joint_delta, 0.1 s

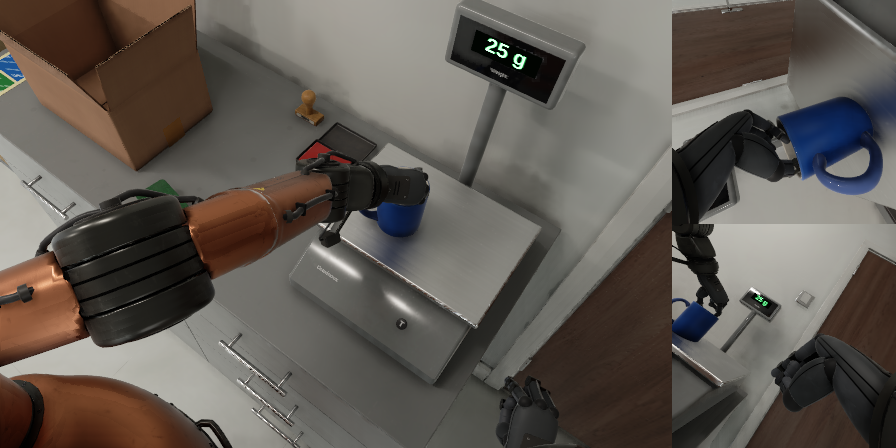R joints 27 49 -28 116 -63 -95 19, 472 -333 1035, 71 41 -58, 61 6 79, 0, tips 18 37 68, 15 40 105, 5 36 63, -8 33 56. L joints -55 77 -55 89 -28 -25 -1, 652 -53 1048, 68 34 -64, -45 89 0, 15, tips 13 -20 104, 12 -59 105, 5 -37 56, -8 -35 49. Torso joints 230. Camera 174 -274 1705, 44 33 -83, 61 -79 1

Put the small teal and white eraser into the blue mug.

Rt500500501i500500500m500500500r500500500 L499484504501486509501501t500501500m500500505r500501505
